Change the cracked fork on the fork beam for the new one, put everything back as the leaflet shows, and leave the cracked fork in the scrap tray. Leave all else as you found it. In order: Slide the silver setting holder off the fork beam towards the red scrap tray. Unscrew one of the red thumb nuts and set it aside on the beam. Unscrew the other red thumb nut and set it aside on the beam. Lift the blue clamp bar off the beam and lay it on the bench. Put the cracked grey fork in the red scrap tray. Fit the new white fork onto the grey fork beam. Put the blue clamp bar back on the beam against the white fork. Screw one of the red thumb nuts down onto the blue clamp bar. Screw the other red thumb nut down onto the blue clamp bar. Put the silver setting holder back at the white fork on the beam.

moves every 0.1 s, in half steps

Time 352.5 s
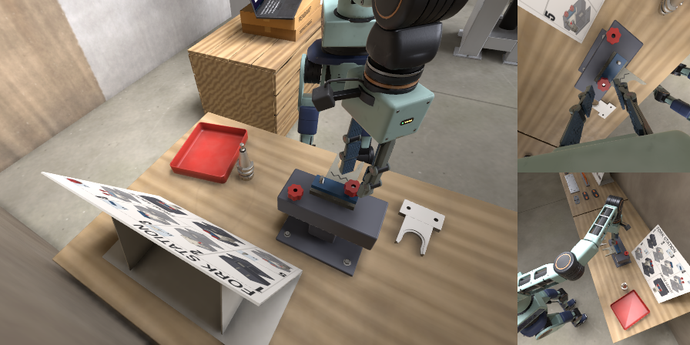C550 R538595324500600501464499593045e522530410

hold
hold
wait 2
R498514499
R498526499
R500532500
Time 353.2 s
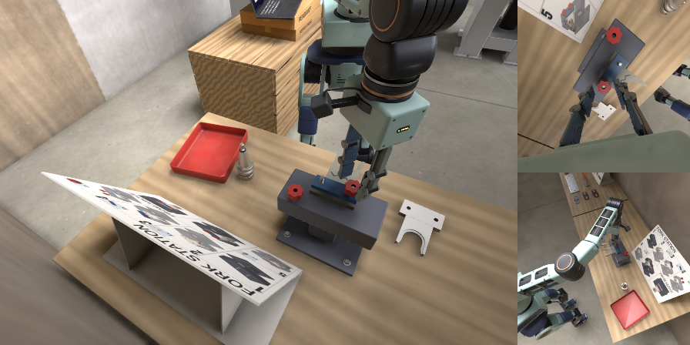C550 R537599324500600501464499593045e521532410

R501528498
R500518500
hold
hold
R500498500500500500475
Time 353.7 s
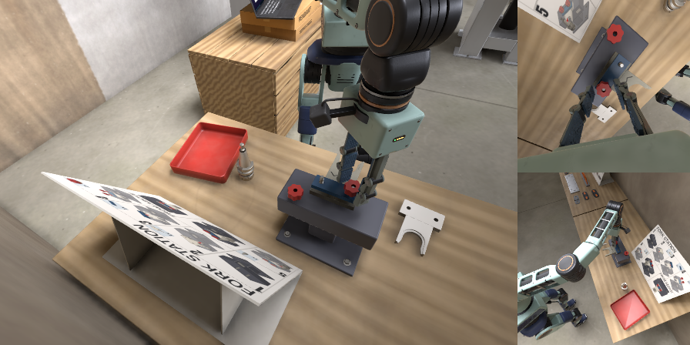C550 R537602324500600501464499593045e521533410

hold
hold
hold
hold
hold
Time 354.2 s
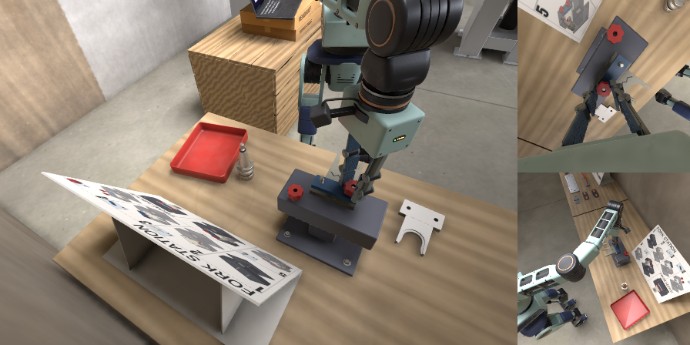C550 R537602324500600501464499593029e521533410

hold
hold
R500500500500464500500
R500500500500426500500
R500500500500412500500
R500500500500412500500
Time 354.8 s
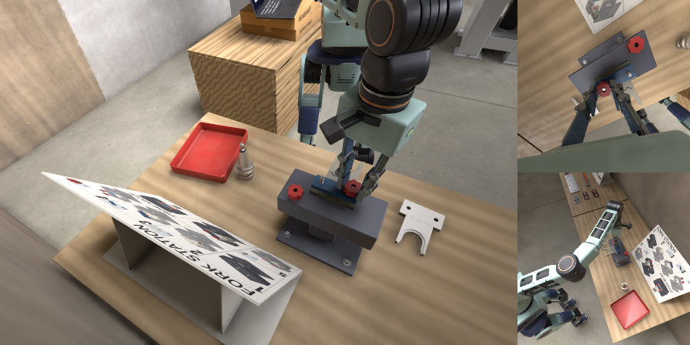C550 R538602324500600500422500563029e521534410

R500500500502414501500
R500500500502414501500
R500500500500412500500e499510497
R500500500500418500510
R499500502500450500500
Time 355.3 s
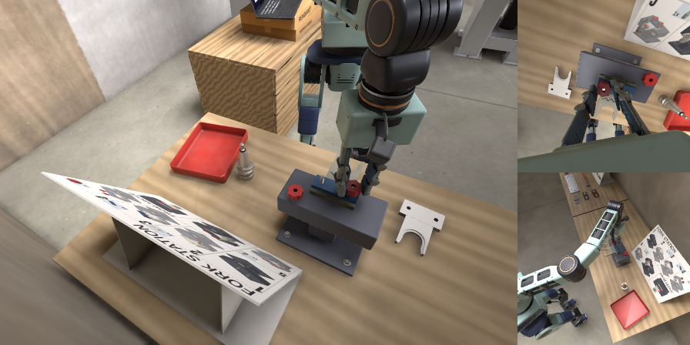C550 R538602324500600501400500497032e521535410

hold
R500500500500498500500
R501500498500508500500
R500500500500542500500
R500500500500580500500
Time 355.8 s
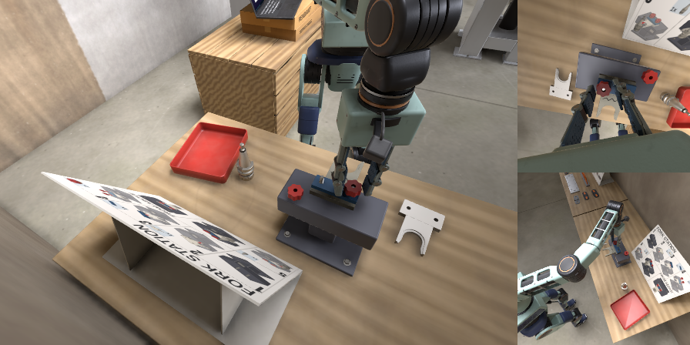C550 R537602324500600501400500510040e520535410

R500500500500600500500
R501500498500604500500
R500500500500604500500e500500500
R500500500500602500500
R499500502500602500500
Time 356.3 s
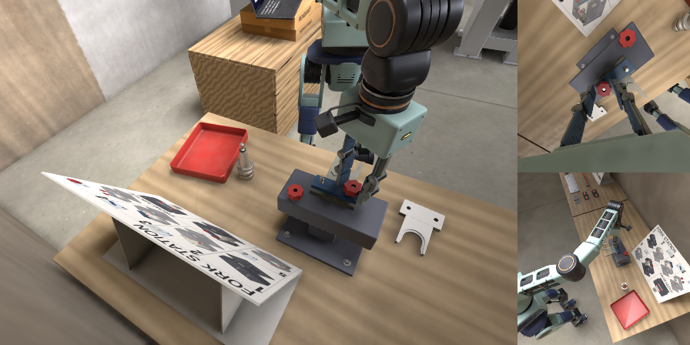C550 R538602324500600501451499587040e521534410

R500500500500602500500
R500500500498602499500
R500500500498602499500
R500500500500602500500
R500500500500602500500e503498499
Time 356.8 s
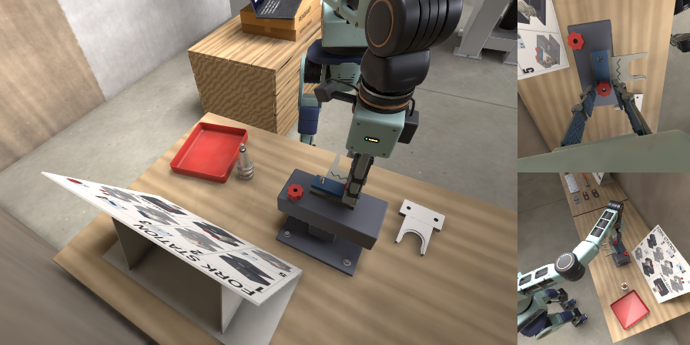C550 R538602324500600501544499590040e521532410

R500500500500602500500
R499500502500602500500
R500498500500602500500
R500500500500602500500
R500500500500602500500
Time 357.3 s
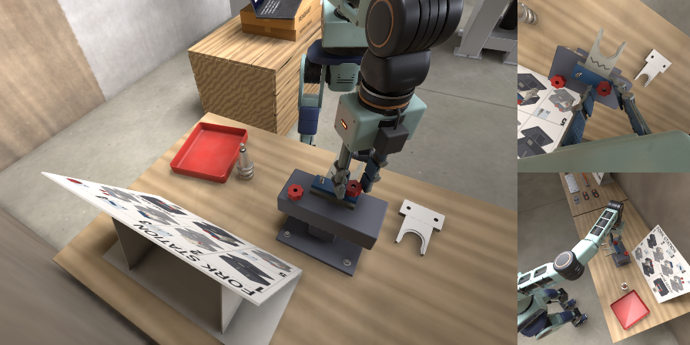C550 R537602324500600501599500515040e522530410

R500500500498602499500e497494501
R500500500499602502500
R500500500500602500500
R501500498500602500500
R500500500500602500500
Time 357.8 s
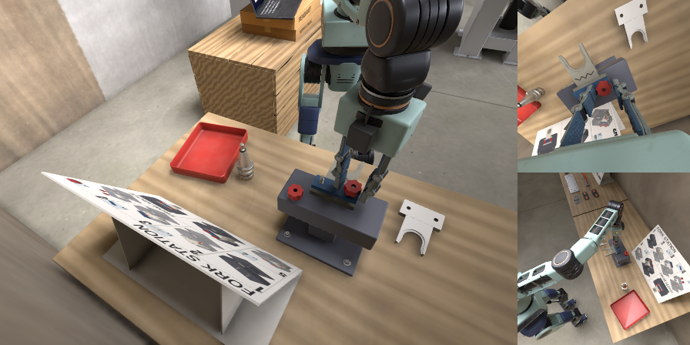C550 R537602324500600501569501428040e523528410

R502500501500602500500e501496503
R500500500500602500500
R500500500500604500500
R500500500500596500500
R500500500500560500500
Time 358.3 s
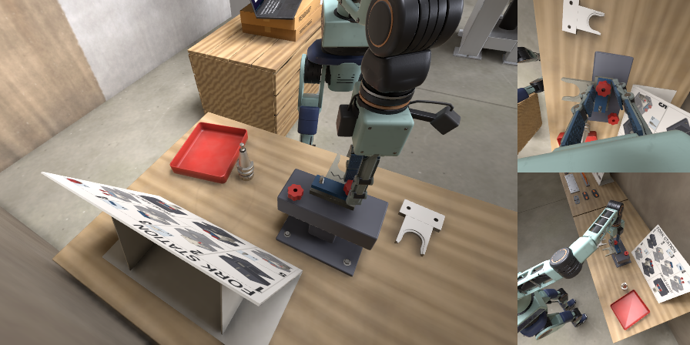C550 R538602324500600501486501401040e524526410

R500500500
R500500500500502500500
R500500500500500500481
hold
hold
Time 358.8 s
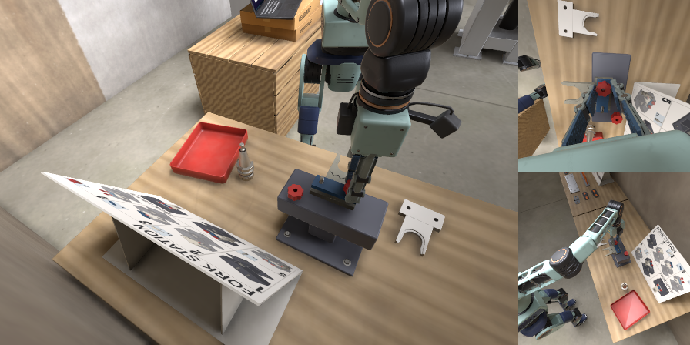C550 R538602324500600501482501402032e524526410

hold
hold
hold
hold
hold
R500500500500456500500
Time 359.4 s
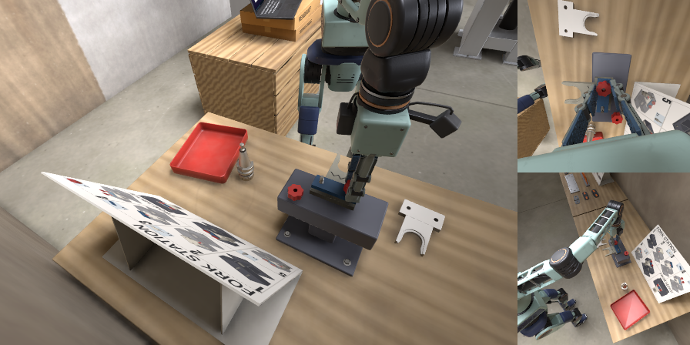C550 R538602324500600501482501402030e524526410

R500500500500414500500
R500500500500400500500
R500500500500398500500
R500500500500398500500
R500500500500396500500
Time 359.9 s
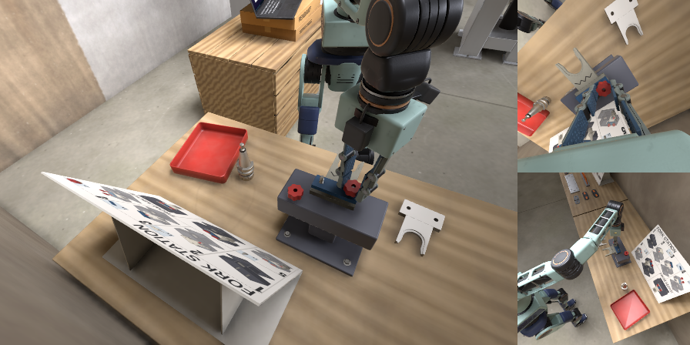C550 R538602324500600501572501430030e523527410

R500500500500396500500e494514499
R500500500500398500500
R500500500500398500500
R500500500500398500500
R500500500500396500500
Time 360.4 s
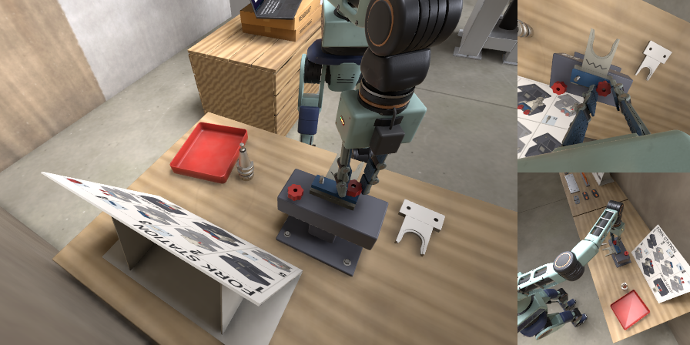C550 R538602324500600501600500510030e522530410

R500500500500396500500
R500500500500398500500
R498500499500398500500
R498500499500398500500
R498500499500398500500e498510499
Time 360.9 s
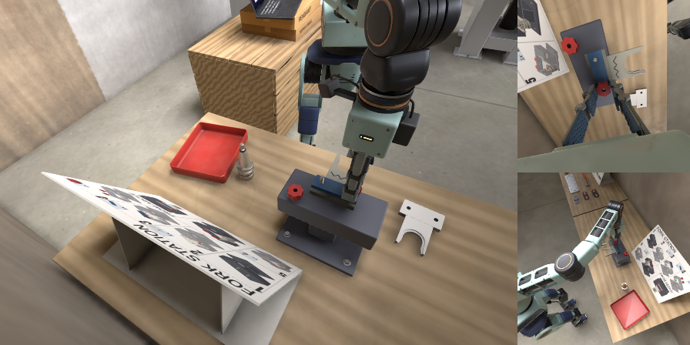C550 R538601324501600501540499592030e521532410

R500500500499398502500
R498500499499398502500
R498500499500398500500
R498500499500398500500
R498500499500396500500
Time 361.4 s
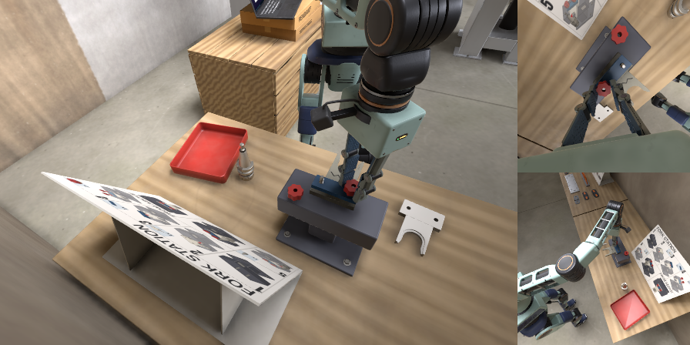C550 R538601324501600501456499590029e521533410

R498500499500398500500e499512497
R498500499500398500500
R498500499499398502500
R498500499499398502500
R498500499500404500510
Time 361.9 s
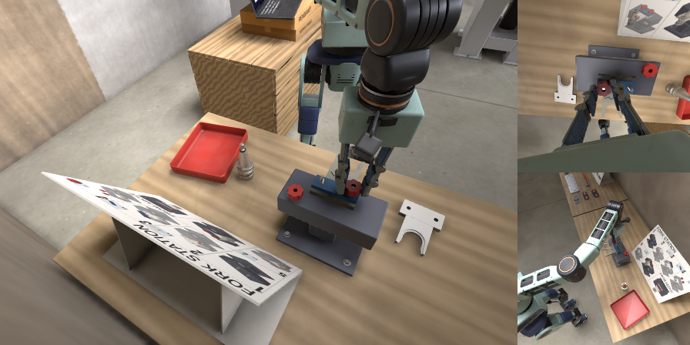C550 R538601324500600501400500507029e520535410

R498500499500440500500
R498500499500478500500
hold
R503500499500508500500
R503500499500544500500
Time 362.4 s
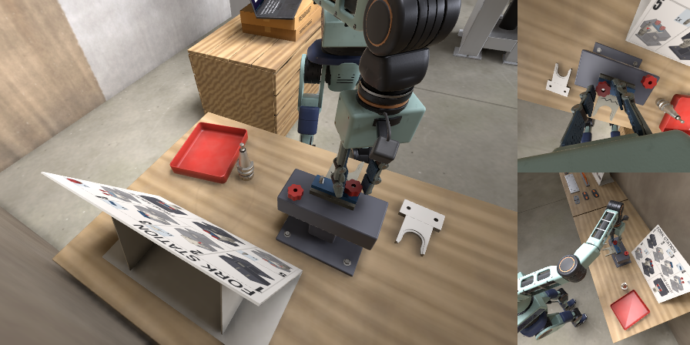C550 R537601324501600501400501491040e520535410

R502500501500582500500
R500500500500598500500e501500498
R500500500500602500500
R500500500500602500500
R500500500500602500500
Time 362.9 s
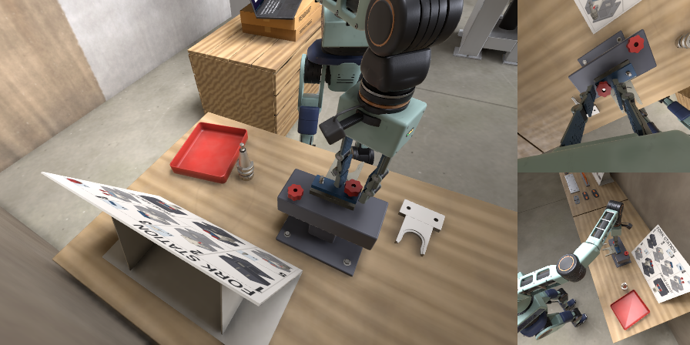C550 R538601324500600501436499577040e521534410

R500500500500602500500
R500500500500602500500
R500498500500602500500
R500500500500604500500e499502502
R500500500498604499500
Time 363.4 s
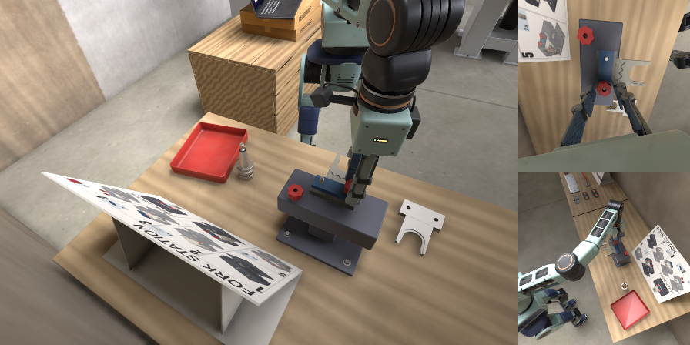C550 R538601324500600501516499599040e522533410

R500500500500602500500
R500500500500602500500
R502500501500602500500
R497500501500602500500
R500498500500602500500
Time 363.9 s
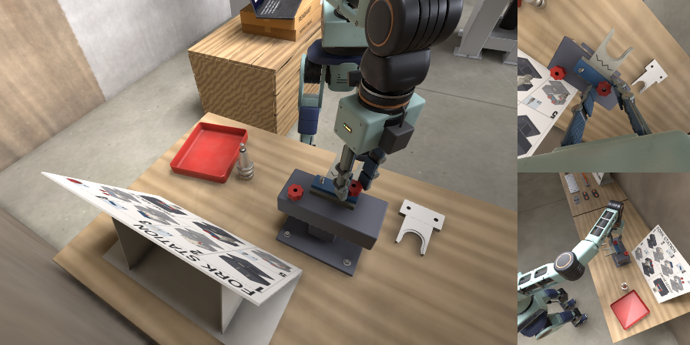C550 R537601324500600501594499534040e522531410

R500500500500602500500
R500500500500602500500
R500500500499604502500e499498502
R500500500499602502500
R500502500500602500500
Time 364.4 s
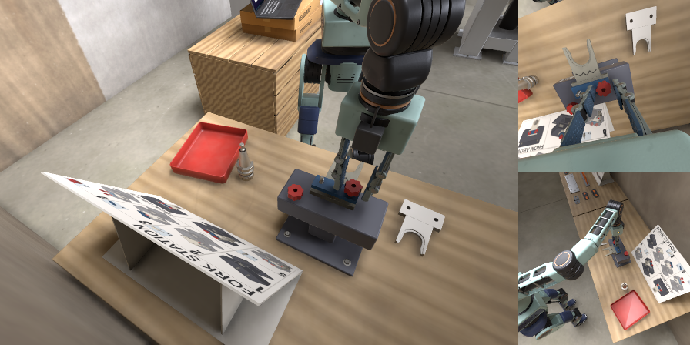C550 R537601324500600501582501442040e522529410

R500500500498602499500
R500498500498602499500
R499500502500602500500
R500500500500602500500
R501500498500596500500
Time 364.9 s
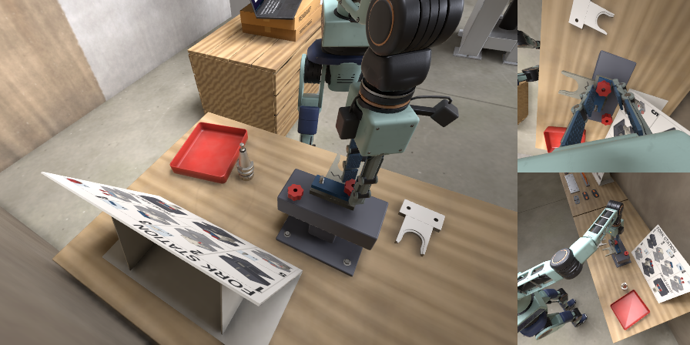C550 R537601324500600501500501400040e523526411

R500500500500560500500
hold
hold
R500500500500500500481
hold
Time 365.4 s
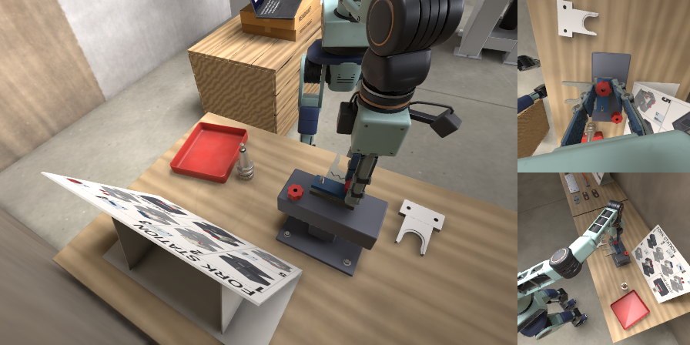C550 R538601324500600501482501402034e524525411

hold
hold
hold
hold
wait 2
R500500500500456500500
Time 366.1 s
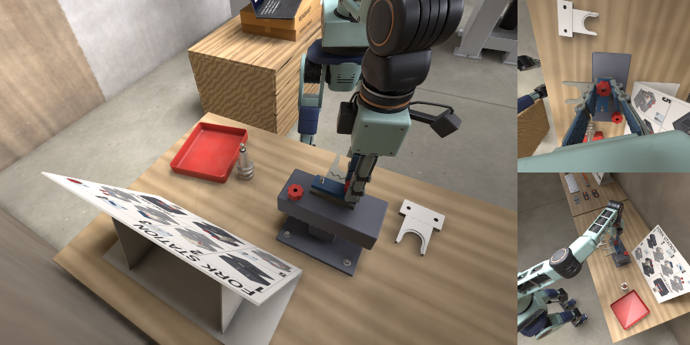C550 R538601324500600501482501402030e524525410

R500500500500414500500
R500498500500398500500
R500498500500398500500
R500498500500396500500e495514497
R500498500500398500500
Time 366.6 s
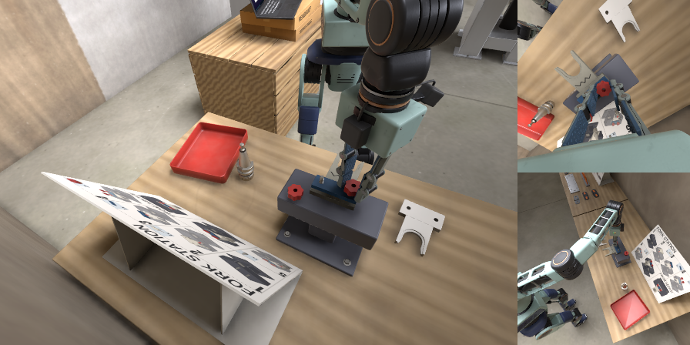C550 R538601324500600501565500424030e522528411

R500498500502398501500
R500498500502398501500
R500498500500398500500
R500498500500398500500
R500498500500398500500
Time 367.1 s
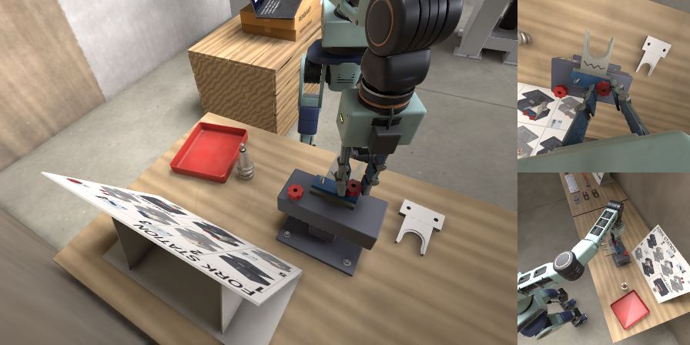C550 R538601324500600501600499510030e522530410

R500498500500396500500
R500498500500398500500e496514498
R500498500500398500500
R498498499500398500500
R498498499500398500500
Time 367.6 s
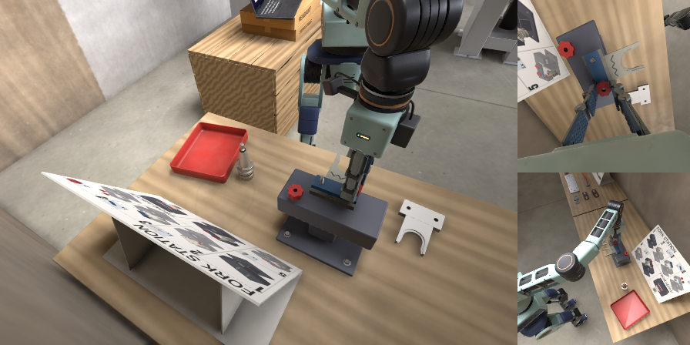C550 R538601324501600501548499588030e521532410

R498498499500398500500
R498498499500398500500
R498498499500398500500
R498498499500398500500
R498498499500398500500
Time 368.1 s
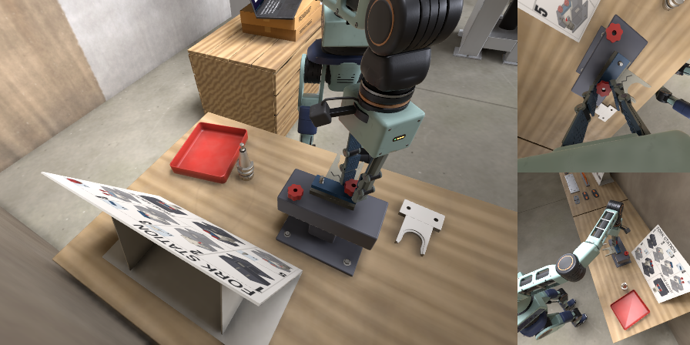C550 R538601324501600501456499590030e521533410

R498498499499398502500
R498498499499398502500e499508497
R499498497500398500500
R499498497500396500500
R499498497499404502510
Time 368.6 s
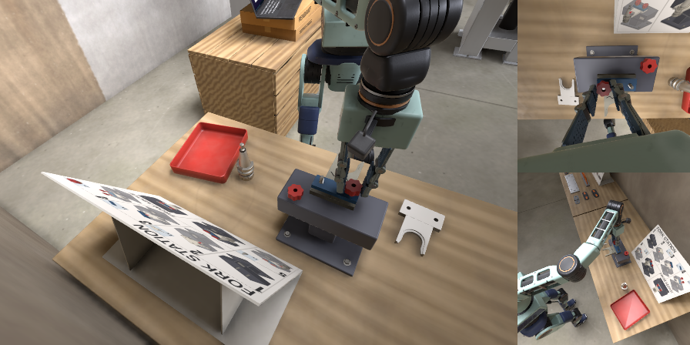C550 R538601324501600501401500515030e521535410

R499498497499440502500
R500500500
hold
R500502500500508500500
R500500500500542500500
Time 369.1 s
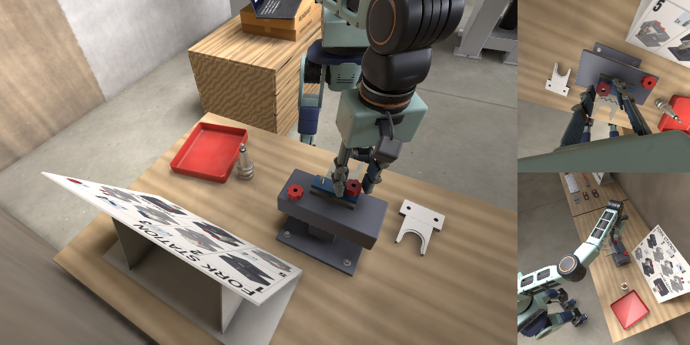C550 R537601324500600501400500491040e521535410

R500500500500580500500
R502500501500598500500
R502500501498602499500e497500501
R500500500498604499500
R497500501500602500500
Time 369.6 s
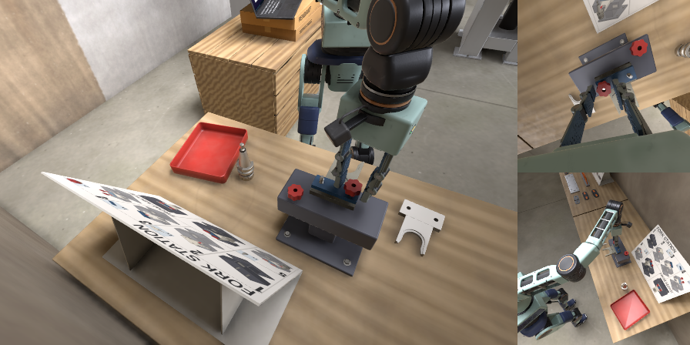C550 R538601324500600501428499570040e521534410

R500500500500602500500
R502500501500602500500
R500500500498602499500
R498500499498602499500e497498501
R500500500500602500500
